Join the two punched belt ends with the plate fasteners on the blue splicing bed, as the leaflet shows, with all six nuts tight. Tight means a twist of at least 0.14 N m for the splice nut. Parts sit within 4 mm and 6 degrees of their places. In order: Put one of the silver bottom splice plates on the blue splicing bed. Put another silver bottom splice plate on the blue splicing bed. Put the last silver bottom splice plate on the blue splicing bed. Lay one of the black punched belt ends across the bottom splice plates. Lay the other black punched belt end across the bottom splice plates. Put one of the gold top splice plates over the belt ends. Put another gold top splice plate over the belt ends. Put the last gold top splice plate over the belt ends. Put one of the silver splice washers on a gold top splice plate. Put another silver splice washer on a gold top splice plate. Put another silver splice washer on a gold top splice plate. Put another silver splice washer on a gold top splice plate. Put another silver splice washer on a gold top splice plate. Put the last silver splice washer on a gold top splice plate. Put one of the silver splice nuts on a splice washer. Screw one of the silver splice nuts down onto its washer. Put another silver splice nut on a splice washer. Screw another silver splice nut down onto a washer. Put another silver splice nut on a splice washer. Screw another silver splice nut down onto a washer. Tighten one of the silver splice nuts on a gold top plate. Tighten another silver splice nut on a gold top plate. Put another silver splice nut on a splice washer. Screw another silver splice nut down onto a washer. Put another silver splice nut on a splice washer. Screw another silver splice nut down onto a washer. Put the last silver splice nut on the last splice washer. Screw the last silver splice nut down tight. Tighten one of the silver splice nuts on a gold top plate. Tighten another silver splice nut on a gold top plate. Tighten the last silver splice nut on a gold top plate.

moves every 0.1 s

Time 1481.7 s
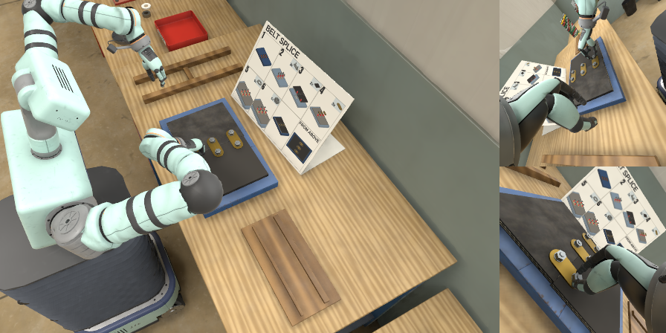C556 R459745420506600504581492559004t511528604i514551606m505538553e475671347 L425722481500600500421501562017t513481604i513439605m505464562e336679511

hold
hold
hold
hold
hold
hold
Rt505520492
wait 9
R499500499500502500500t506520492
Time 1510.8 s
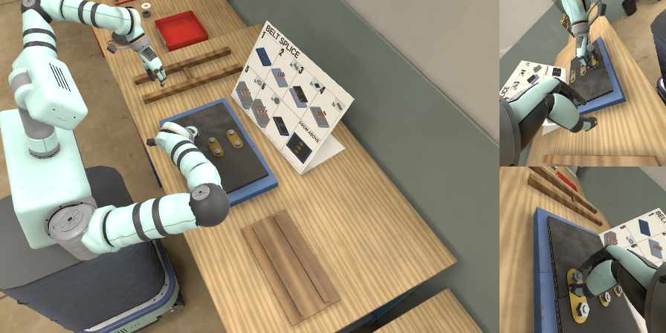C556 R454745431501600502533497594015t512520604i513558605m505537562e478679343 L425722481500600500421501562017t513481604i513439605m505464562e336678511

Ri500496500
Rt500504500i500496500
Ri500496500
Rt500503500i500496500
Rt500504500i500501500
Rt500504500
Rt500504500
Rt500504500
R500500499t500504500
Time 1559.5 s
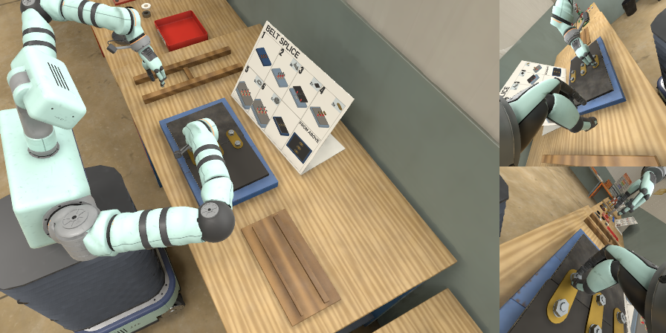C556 R455745431499600502457498590003t514528604i513549606m505537555e480690339 L425722481500600500421501562017t513481604i513439605m505464562e336677511

Ri501490497m500500498
Rt500505499i501492498m500501498
hold
Rt500503499i501496499
Rt500500499i500500499m500499501
Rt500501500
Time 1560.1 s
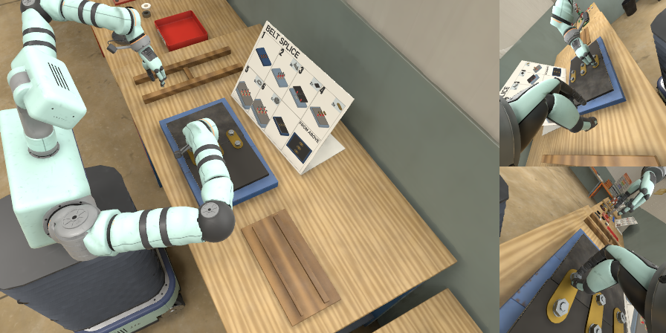C556 R455745431499600502457498590002t514528604i513549605m505538553e481690339 L425722481500600500421501562017t513481604i513440605m505463562e336677511

Rt500501500i500499500
Rt500501500i500499500m500500501
Rt499501500i500498499m500499508
Rt499503500i500496499m500499507
R500500499500510500500t499502500m500500504e499489500
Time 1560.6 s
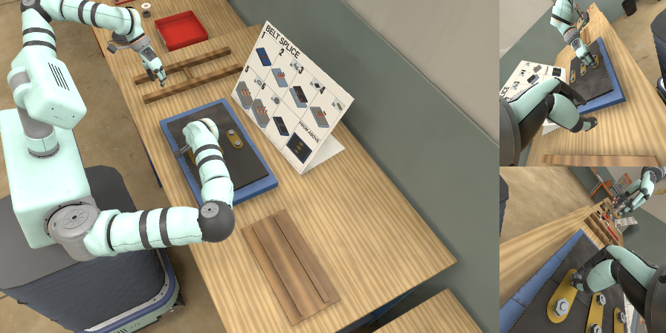C556 R455745431499600502457498590003t513528604i513550605m506536560e481690339 L425722481500600500421501562017t513481604i513439605m505464562e336677511

R500500498500529500500t500504499i501495499e495474500
R499500498500541501500t500501500i501498500m500500498
R500501498500545501500i500497499m499499499
R500500498500546501500t501502500m499500500
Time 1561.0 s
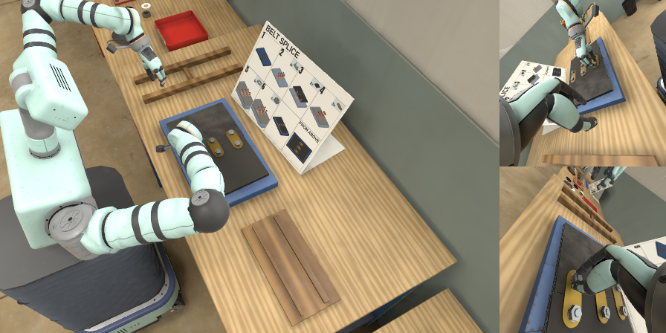C556 R454745431499600502510498599006t511525605i514550606m506537560e478678341 L425722481501600500421501562017t513481604i513439605m506464562e336678511

R502499499501532501500i499499499m500500501
R503499499501513499500
Ri500497499
hold
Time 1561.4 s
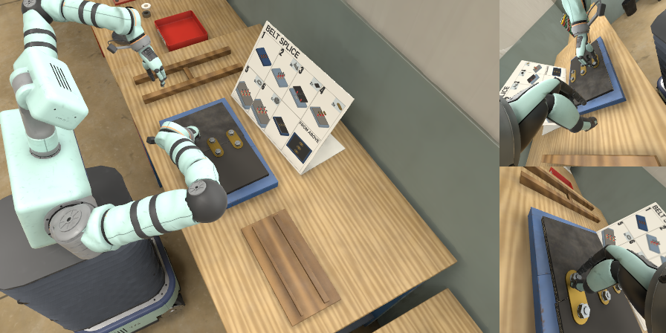C556 R455745431500600503538497592005t513527605i513550606m506537561e477676344 L425722481500600500421501562017t513481604i513439605m505464562e337678511

R498499499500500500500i500499499m500499500
Rt500501500i500501500
Rt500496500i499505500m499500501
Rt500493499i500508500
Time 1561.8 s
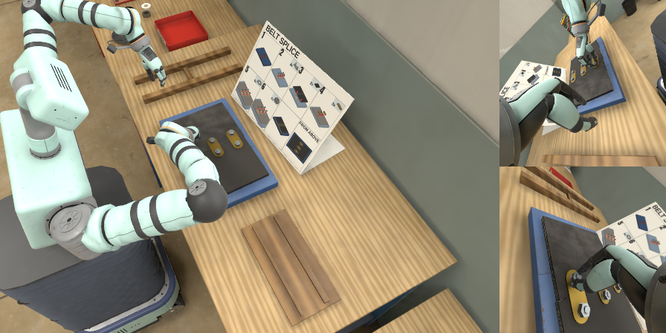C556 R455745431500600503538498592005t513526605i513552605m506537561e477676344 L425722481501600500421501562017t513481604i513439605m505464562e336678511

Rt499493499i499508500
R500499498
Ri500503500
hold
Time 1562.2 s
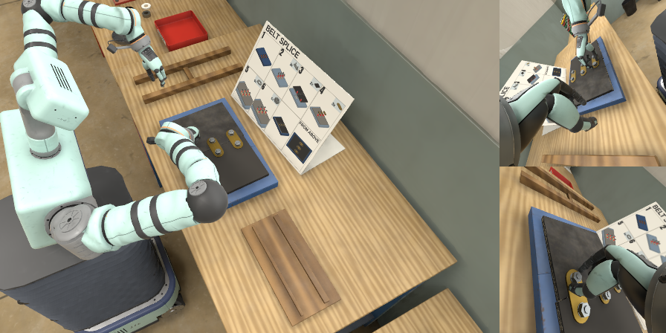C556 R455745431499600503538498592016t512520604i513560605m505537562e477676344 L425722481500600500421501562017t513481604i513440605m505464562e336678511

hold
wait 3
R499496499
R499493499500501500500
R499489499500505500500
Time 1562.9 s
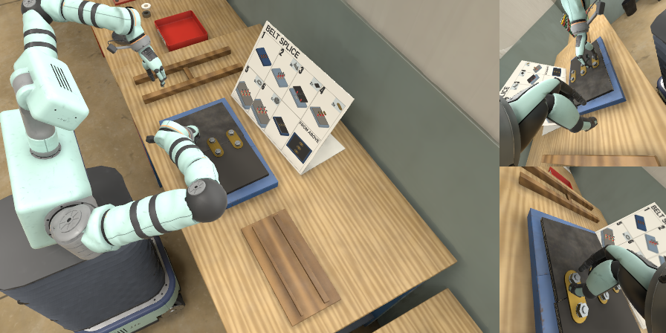C556 R455743431499600503540498592016t512520604i513560605m505537562e477675344 L425722481500600500421501562017t513481604i513440605m505464562e336678511

R499486499500510499500
R499485499500512498500
R499486499500512499500
R499491498500507499500
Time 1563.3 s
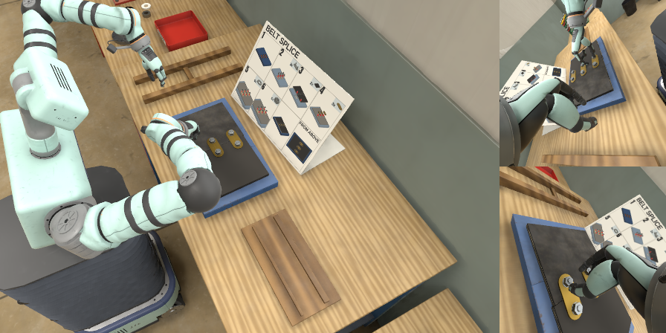C556 R454737431501600503554497584016t512520604i513560605m505537562e474669347 L425722481501600500421501562017t513481604i513440605m505463562e336678511

hold
R500498499
hold
hold
Rt500496501i499504501
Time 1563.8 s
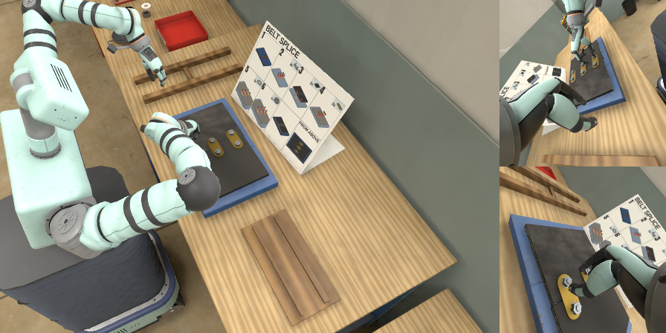C556 R455737431502600502555497584017t512519604i513560605m505537562e473668347 L425722481500600500421501562017t513481604i513440605m505463562e336678511

Rt500487502i499514502
Rt500478501i499523500
Rt501475498i501524497
Rt500481497
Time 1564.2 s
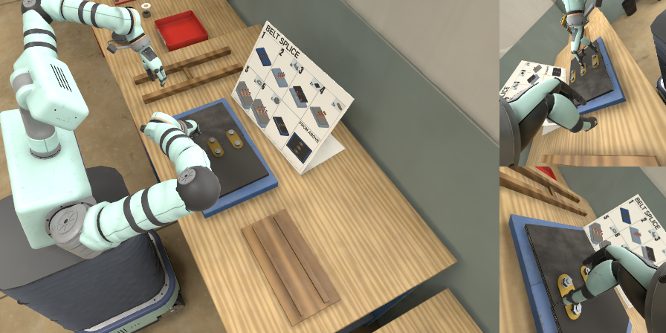C556 R455737431502600502555497584051t513497605i512584605m505537562e473668347 L425722481500600500421501562017t513481604i513440605m505463562e336678511

Rt500489498
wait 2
Rt500502501i499497500
Rt500508501i499492496
Rt501511498i500489491
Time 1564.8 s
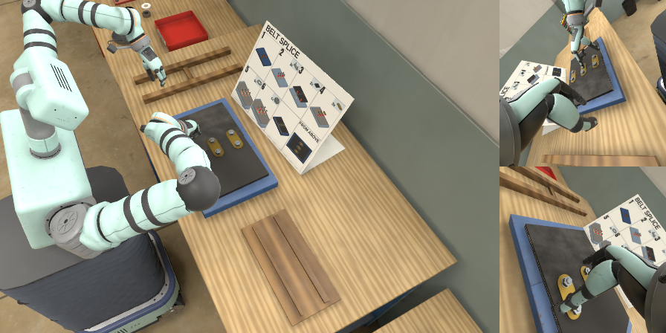C556 R455737431502600502555497584056t512491604i512581606m505537562e473668347 L425722481500600500421501562017t513481604i513440605m505463562e336678511

Rt500512494i500491489
Ri501492488
Ri501491493
Rt497498492i501490496
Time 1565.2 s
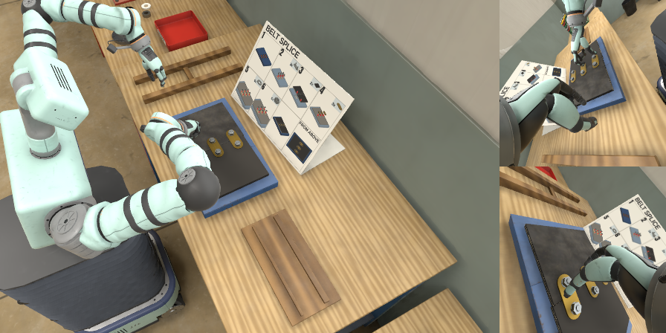C556 R455737431502600502555497584031t513509605i513567592m505537562e473668347 L425722481500600500421501562017t513481604i513440605m505464562e336678511

Ri501491499
Rt499499488i501490500
Rt500506492i501495500
Rt501510495i501495500
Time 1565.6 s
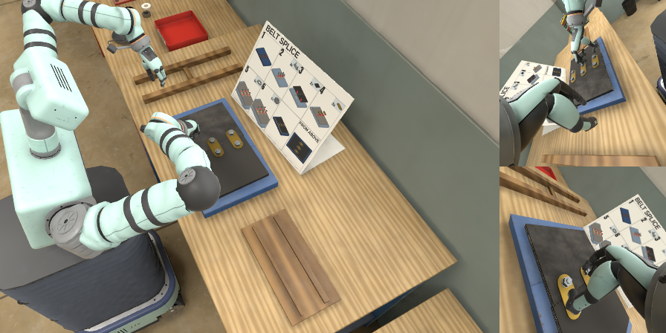C556 R455737431502600502555497584026t513508593i514557591m505537562e473668347 L425722481500600500421501562017t513481604i513440605m505464562e336678511

Rt501510497i500498500
Rt501509499
hold
Rt500502499i501494498m500500499
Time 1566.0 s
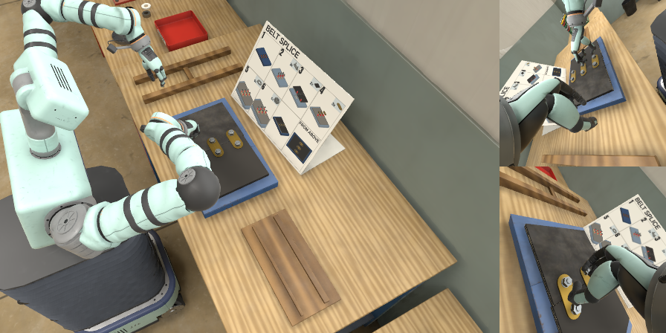C556 R455737431502600502555497584014t514520591i515555591m505537562e473668347 L425722481500600500421501562017t513481604i513440605m505464562e336678511

Rt500499500i500499500m500500501
Rt500503500
hold
Rt500504500
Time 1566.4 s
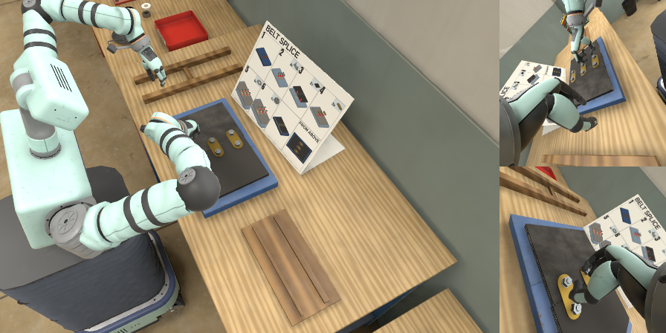C556 R455737431502600502555497584011t514522591i515554591m505537562e473668347 L425722481500600500421501562017t513481604i513440605m505463562e336678511

Rt500506497i501494497m500500498
Rt500501500i500501500m501500500
hold
Rt500499501m500500501
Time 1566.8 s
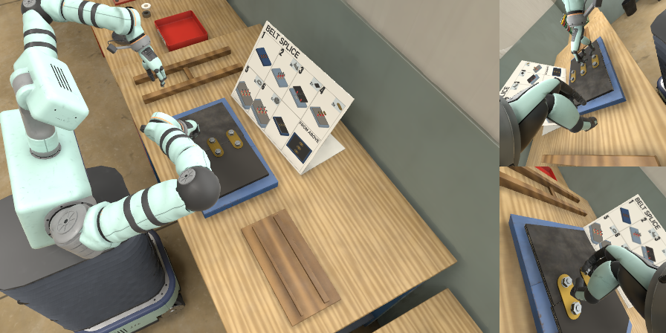C556 R455737431502600502555497584008t514525590i515553591m506537562e473668347 L425722481500600500421501562017t513481604i513440605m505463562e336678511

hold
hold
R499504498t500495500i499504500
R499509498500500501500t500495501
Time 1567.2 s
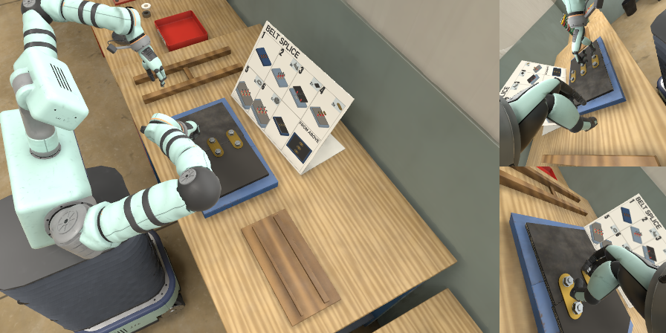C556 R454739430502600502555497584011t514523590i514557591m505537562e474669347 L425722481501600500421501562017t513481604i513440605m505463562e336678511

R499510499t500496500
R499510499500499500500
R499510498
R499509498
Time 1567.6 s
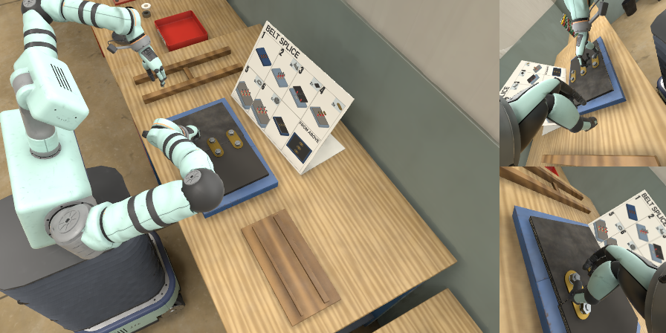C556 R454744430501600502554497584015t514520590i514559591m505537562e475673348 L425722481500600500421501562017t513481604i513440605m505463562e336678511

R499505499
hold
hold
R499500498
R499502498
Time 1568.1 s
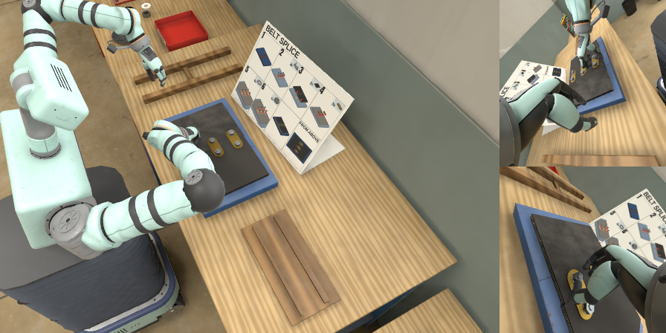C556 R454745430501600502554497584015t514520590i514559591m505537562e475674349 L425722481501600500421501562017t513481604i513440605m505463562e336678511

R499502498
R499502498
R499502498
R499503498
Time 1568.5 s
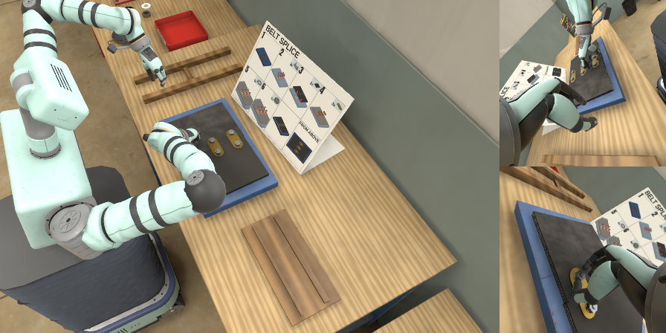C556 R454747430501600502554497584015t514520590i514559591m505537562e476675349 L425722481500600500421501562017t513481604i513440605m505464562e336678511

R499503499
R500502499
R500500499
hold
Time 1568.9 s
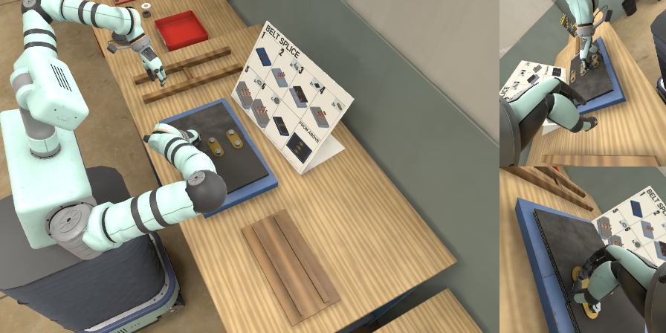C556 R454748430501600502554497584015t514520590i514559591m505537562e476676350 L425722481500600500421501562017t513481604i513440605m505463562e336678511

hold
Rt501505500i501495500
hold
Rt500504500
Rt500502500i499500500
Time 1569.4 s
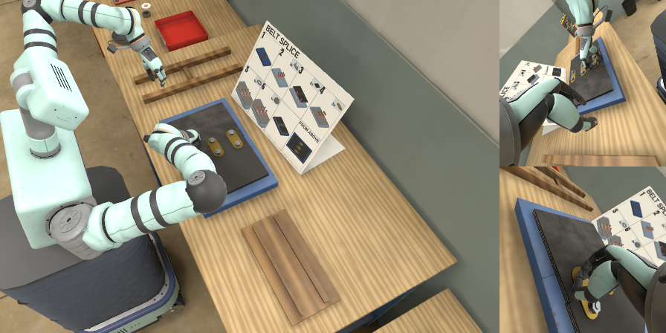C556 R454748430501600502554497584009t515525590i515555592m505537562e476676350 L425722481500600500421501562017t513481604i513440605m505463562e336678511

Ri500501500
Rt500502500
Rt500502500
Rt500503500
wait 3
Rt500497499i500499499
Rt500499499i500496499m500500499
Rt500502498i500494498m500500497
Rt501504498i501494498
Rt500504499i501494498m500500497
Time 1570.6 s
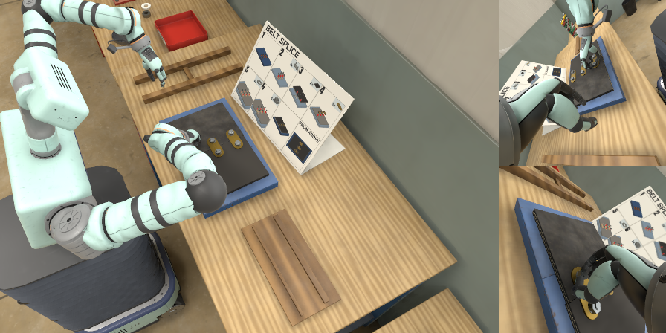C556 R454748430501600502554497584005t515528589i515554591m505537560e476676350 L425722481500600500421501562017t513481604i513440605m505464562e336678511

Rm500500497
Rt500504499
Rm500500497
hold
Rm500500498
Rm500500498
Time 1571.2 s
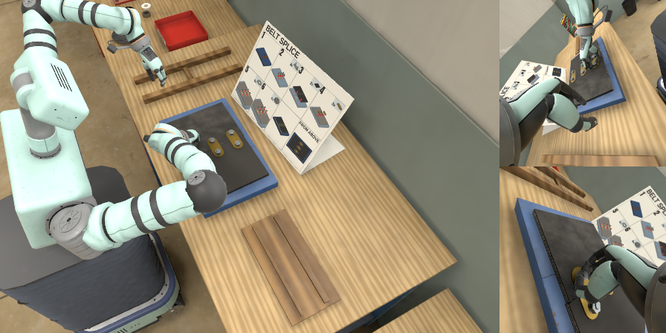C556 R454748430501600502554497584005t515528590i515554591m505537555e476676350 L425722481500600500421501562017t513481604i513440605m505463562e336678511

R500499498m500500498
hold
R501498498
Rm500501499
R501498498500500500500
hold
hold
Rt500508496i501491496
Rt501510495i502489495
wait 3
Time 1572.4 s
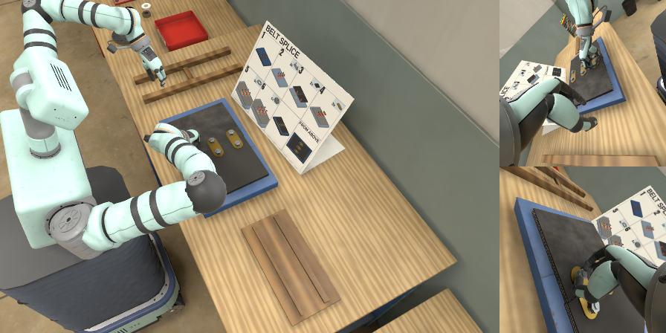C556 R454748430501600502554498584005t515528590i515554592m505538553e476676349 L425722481500600500421501562017t513481604i513440605m505463562e336678511

R500498499500502500500
R501498499500504500500
R500498498500504500500
R500498498500504500500
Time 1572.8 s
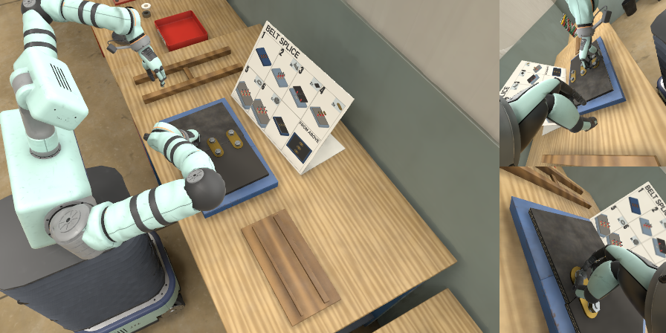C556 R454748430501600501557498582005t515528590i515553592m505538553e476675351 L425722481501600500421501562017t513481604i513440605m505463562e336678511

R500498498501505500500
R499498498501505500500
R500498498500505500500
R500498498500505500500
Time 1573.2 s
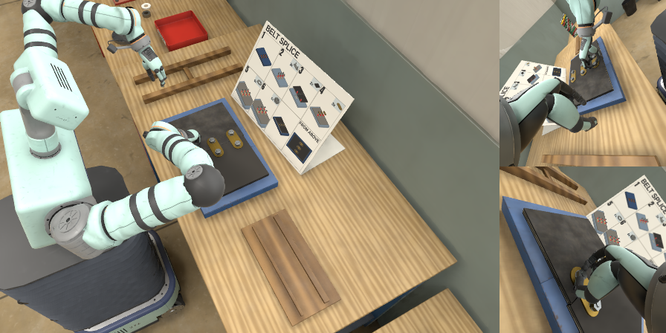C556 R454748430501600502564498577005t515528590i515553592m505538553e475675352 L425722481500600500421501562017t513481604i513440605m505464562e336678511

R500498498500505499500
R500499498500505500500
R500499498500505500500
R500499498500504500500
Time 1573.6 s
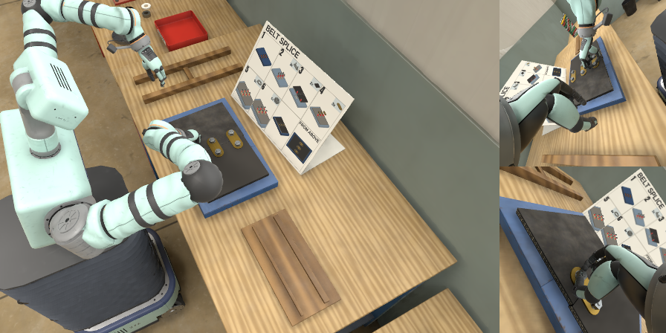C556 R454748430502600502569498573005t514528590i515554592m505538553e474673354 L425722481501600500421501562017t513481604i513440605m505463562e336678511

R500499498500503500500
hold
hold
R500499497500501500500
R500499497500503500500
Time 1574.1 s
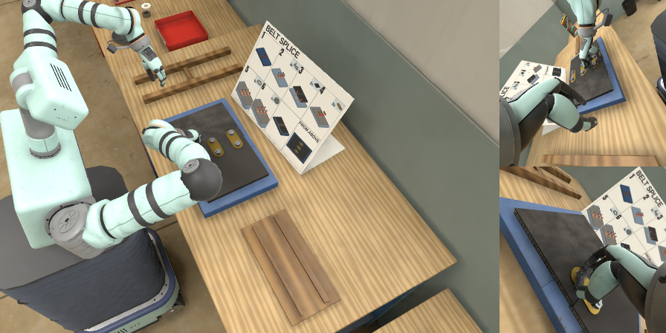C556 R454748430502600501570498571005t514528590i515554592m505538553e474673355 L425722481500600500421501562017t513481604i513440605m505463562e336678511

R500499498500504500500
R500499498500503500500
R500499497500503500500
R500499497500504500500
